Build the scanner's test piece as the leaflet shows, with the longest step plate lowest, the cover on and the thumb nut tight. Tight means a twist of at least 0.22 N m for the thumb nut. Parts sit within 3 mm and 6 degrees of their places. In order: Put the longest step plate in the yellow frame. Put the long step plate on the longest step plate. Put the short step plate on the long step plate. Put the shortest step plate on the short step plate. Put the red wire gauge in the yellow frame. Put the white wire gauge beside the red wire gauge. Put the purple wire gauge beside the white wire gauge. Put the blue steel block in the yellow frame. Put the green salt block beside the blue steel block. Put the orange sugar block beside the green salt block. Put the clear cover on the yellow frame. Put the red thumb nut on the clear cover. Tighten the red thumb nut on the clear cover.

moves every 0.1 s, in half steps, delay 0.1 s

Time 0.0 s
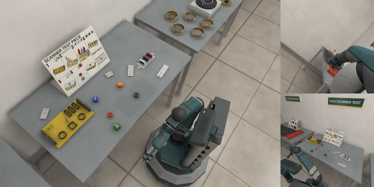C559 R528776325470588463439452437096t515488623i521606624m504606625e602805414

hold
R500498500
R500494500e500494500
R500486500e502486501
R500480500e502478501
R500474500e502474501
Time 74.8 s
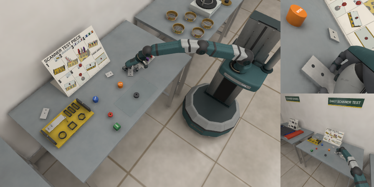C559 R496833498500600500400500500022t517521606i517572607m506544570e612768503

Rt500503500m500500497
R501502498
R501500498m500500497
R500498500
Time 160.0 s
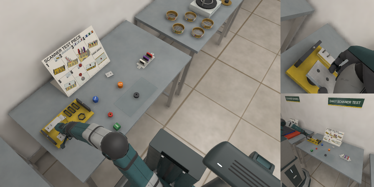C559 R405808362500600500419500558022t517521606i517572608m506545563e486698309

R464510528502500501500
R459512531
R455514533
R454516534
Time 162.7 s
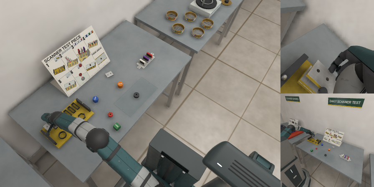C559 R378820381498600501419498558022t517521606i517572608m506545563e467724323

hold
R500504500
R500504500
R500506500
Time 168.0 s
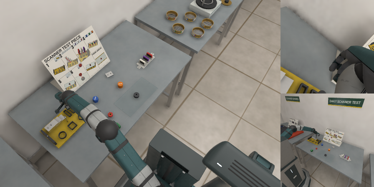C559 R397807411500600500431500573030t516516607i516579608m506544574e476723332

R566500577500514500500
R564502570501514498500
R557504562500512500500
R549502551500510500500
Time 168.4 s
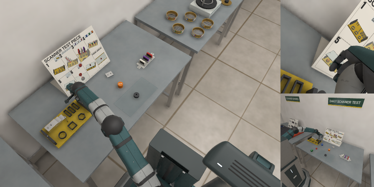C559 R410807427500600499440501580030t516516607i516579608m506544574e481726339

R539502537502508501500
R528502526
R517500514500502500500
R508500506
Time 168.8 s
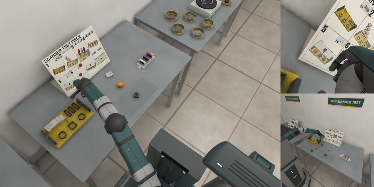C559 R417808434500600500444500583030t516516607i516579608m506544574e484728343

R503500503500500500500
hold
hold
B498500500
B489500500
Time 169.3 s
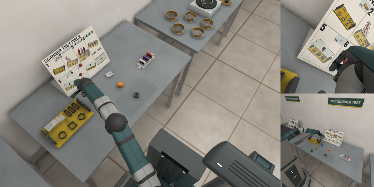C559 R418808435500600500444500583030t516516607i516579608m506544574e484728343

B477500500
B465500499
B454500499
B445500499
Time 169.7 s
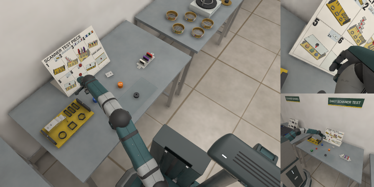C559 R423808442500600500444500583030t516516607i516579608m506544574e489728350

B439500499
B436500499
B436500499
B439500499
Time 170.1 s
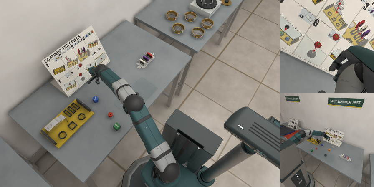C559 R439808462500600500444500583030t516516607i516579608m506544574e505728371

B443500499
B450500499
B460500499
B472500500
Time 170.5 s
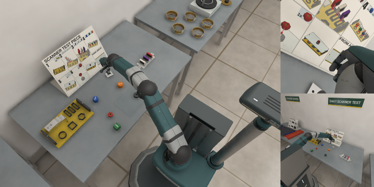C559 R454808482500600500445500583030t516516607i516579608m506544574e520728390

B485500500
hold
hold
hold
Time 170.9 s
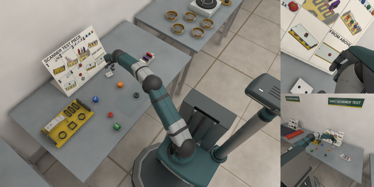C559 R459808489500600500445500583030t516516607i516579608m506544574e525728396

hold
R500506500
R498516499
R498528499
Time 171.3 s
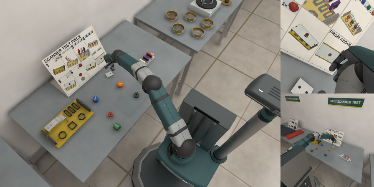C559 R459808488500600500445500583030t516516607i516579608m506544574e524728396

R500538497
R498548496
R497550497
R497548500
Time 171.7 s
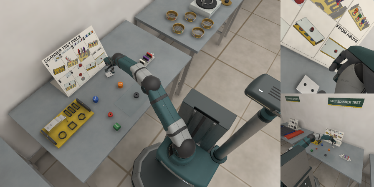C559 R458816488500600499445500583030t516516607i516579608m506544574e523731398

R500544500
R500530500
R500518500
hold
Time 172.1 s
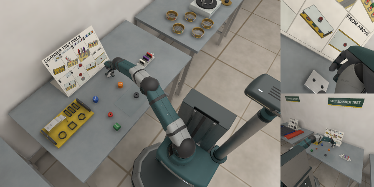C559 R458825488500600499445500583030t516516607i516579608m506544574e522736399

hold
hold
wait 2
R497504500
R497508500
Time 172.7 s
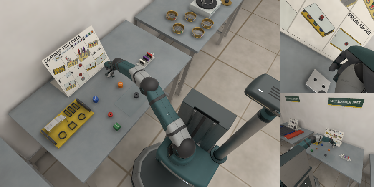C559 R458826488500600500445500583030t516516607i516579608m506544574e522737399

R497510500
R499510502
R500512500
R500512500
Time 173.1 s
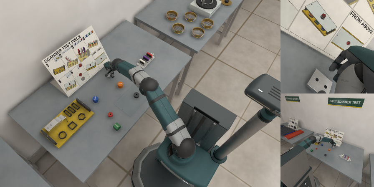C559 R457828488500600499444500583030t516516607i516579608m506544574e522738400

R500512500
R500510500
R500512500
R500510500
